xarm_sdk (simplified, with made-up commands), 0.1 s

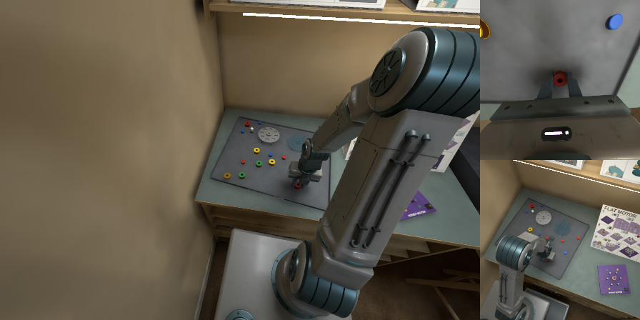R 400 -8 23, 0 0 -100, -3 -100 0, 27. Base. Camera -4 163 683, 59 11 -80, 18 -98 0
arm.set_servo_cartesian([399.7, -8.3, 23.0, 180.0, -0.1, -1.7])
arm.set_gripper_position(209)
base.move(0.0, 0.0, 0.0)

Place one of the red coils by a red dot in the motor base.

arm.set_servo_cartesian([399.3, -8.4, 27.0, 180.0, -0.1, -1.7])
arm.set_gripper_position(168)
base.move(-0.1, 0.0, 0.0)
